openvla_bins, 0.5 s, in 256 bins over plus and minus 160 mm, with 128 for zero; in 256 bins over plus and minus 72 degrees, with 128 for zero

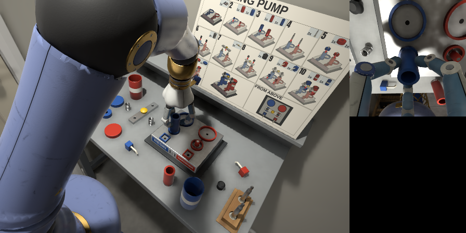R 1 11 662, -8 68 73, 33 70 -63, 26, tips 0 -20 147, 19 10 146, -18 11 146. Base. Camera 589, 8 -68 -73

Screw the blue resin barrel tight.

128 126 127 130 115 114 58 128 119 131 137 134 132 119 134 132 128 128 128
